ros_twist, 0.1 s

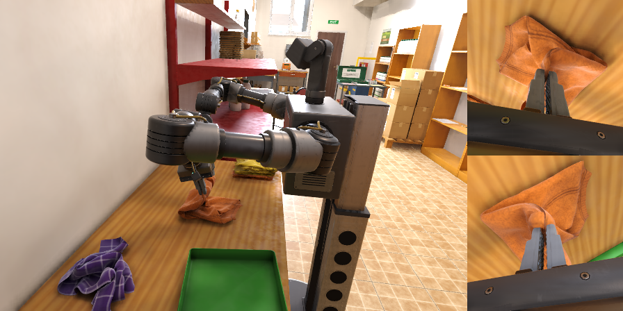R 413 -49 932, -20 24 -95, -96 14 23, 6. L 413 101 928, -19 -28 -94, 97 11 -23, 4. Base. Camera 209 978 1414, 10 -93 -36, -99 -13 4

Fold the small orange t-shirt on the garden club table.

right_twist: {linear: {x: -0.116, y: 0.002, z: -0.103}, angular: {x: 0.02, y: 0.03, z: 0.15}}
right_gripper: {position: 0.007}
left_twist: {linear: {x: -0.122, y: -0.001, z: -0.109}, angular: {x: -0.03, y: 0.03, z: -0.19}}
left_gripper: {position: 0.000}
cmd_vel: {linear: {x: 0.000, y: 0.000}, angular: {z: 0.00}}
